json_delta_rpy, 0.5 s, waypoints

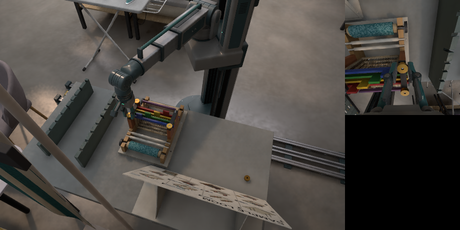R 543 473 177, 0 0 -100, 83 -55 0, 25. Base. Camera 491 1188 1109, -13 -58 -81, -97 22 -1

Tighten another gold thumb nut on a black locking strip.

{"arm": {"position": {"x": 0.4, "y": -0.1, "z": 0.5}, "rotation": {"roll": 0.0, "pitch": 0.0, "yaw": 69.3}, "grip": 0.42}, "base": {"forward": -0.1, "left": 0.1, "turn_left": 0.0}}
